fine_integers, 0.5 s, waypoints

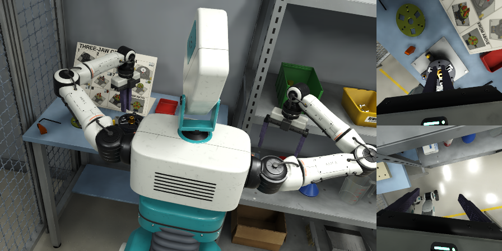R 349 -320 182, 0 0 -100, -34 -94 0, 128. L 519 344 127, -1 -1 -100, 88 -48 0, 14. Base. Camera -704 -26 969, 81 5 -58, 15 -98 12
34909,-32008,18198,30934,-5365,-58,12800,51941,34355,12693,27011,15932,-146,1417,0,0,0

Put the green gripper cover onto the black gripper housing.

34919,-31992,18192,30934,-5365,-57,12800,52478,44273,12058,27009,15925,-56,8621,-4,-1,-2
